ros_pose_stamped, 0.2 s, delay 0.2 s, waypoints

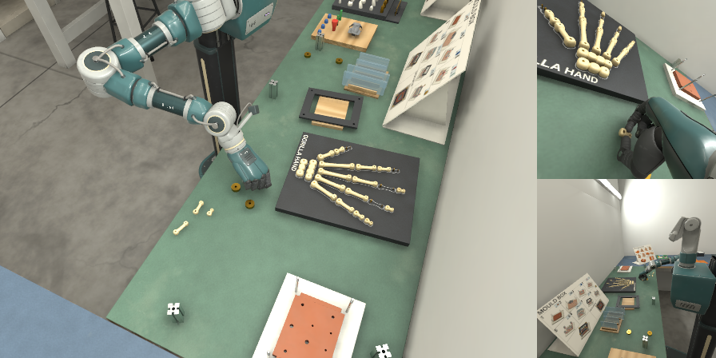R 420 -394 5, -1 0 -100, 100 -8 -1, 0, tips 17 35 106, 19 56 108, 6 44 67, -10 41 60, -21 40 54. Base. Camera 845 -866 877, -38 47 -80, 79 62 -1
pose: {position: {x: 0.4201, y: -0.3943, z: 0.0055}, orientation: {x: -0.735, y: -0.678, z: 0.004, w: 0.002}}
gripper: {position: 0.0000}
thumb: {thumb_x: 0.0172, thumb_y: 0.0353, thumb_z: 0.1060}
index: {index_x: 0.0185, index_y: 0.0565, index_z: 0.1077}
middle: {middle_x: 0.0065, middle_y: 0.0436, middle_z: 0.0670}
ring: {ring_x: -0.0098, ring_y: 0.0408, ring_z: 0.0595}
little: {little_x: -0.0212, little_y: 0.0402, little_z: 0.0539}
base: {forward: 0.0000, left: 0.0000, turn_left: 0.000}

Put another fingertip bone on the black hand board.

pose: {position: {x: 0.4218, y: -0.3948, z: 0.0246}, orientation: {x: -0.736, y: -0.677, z: 0.004, w: 0.002}}
thumb: {thumb_x: 0.0173, thumb_y: 0.0376, thumb_z: 0.1052}
index: {index_x: 0.0186, index_y: 0.0540, index_z: 0.1065}
middle: {middle_x: 0.0064, middle_y: 0.0437, middle_z: 0.0669}
ring: {ring_x: -0.0100, ring_y: 0.0401, ring_z: 0.0604}
little: {little_x: -0.0209, little_y: 0.0401, little_z: 0.0543}
base: {forward: 0.0000, left: -0.0008, turn_left: 0.000}
